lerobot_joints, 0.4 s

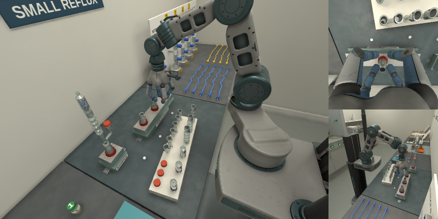R joints 63 -65 17 106 1 57 -43, 508 -130 156, 0 -1 -100, 70 71 0, 38, tips 0 -28 158, 28 0 157, 0 29 157, -28 0 157. Torso joints 593. Base. Camera 193 390 604, 38 -65 -66, -89 -45 -7
{"j1.pos": 62.5, "j2.pos": -65.4, "j3.pos": 17.0, "j4.pos": 106.3, "j5.pos": 0.5, "j6.pos": 56.5, "j7.pos": -43.0, "grip.pos": 24, "thumb_x.pos": 0.0, "thumb_y.pos": -28.5, "thumb_z.pos": 157.5, "index_x.pos": 28.4, "index_y.pos": 0.0, "index_z.pos": 157.3, "middle_x.pos": 0.0, "middle_y.pos": 28.6, "middle_z.pos": 157.4, "ring_x.pos": -28.2, "ring_y.pos": 0.0, "ring_z.pos": 157.4, "t1.pos": 593.0, "forward.pos": 0.0, "left.pos": 0.0, "turn_left.pos": 0.0}

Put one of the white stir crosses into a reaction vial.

{"j1.pos": 55.0, "j2.pos": -74.0, "j3.pos": 17.4, "j4.pos": 112.5, "j5.pos": -0.1, "j6.pos": 50.1, "j7.pos": -26.5, "grip.pos": 24, "thumb_x.pos": 0.0, "thumb_y.pos": -29.2, "thumb_z.pos": 157.5, "index_x.pos": 28.8, "index_y.pos": 0.0, "index_z.pos": 157.2, "middle_x.pos": 0.0, "middle_y.pos": 29.1, "middle_z.pos": 157.5, "ring_x.pos": -28.2, "ring_y.pos": 0.0, "ring_z.pos": 157.4, "t1.pos": 592.9, "forward.pos": 0.0, "left.pos": 0.0, "turn_left.pos": 0.0}
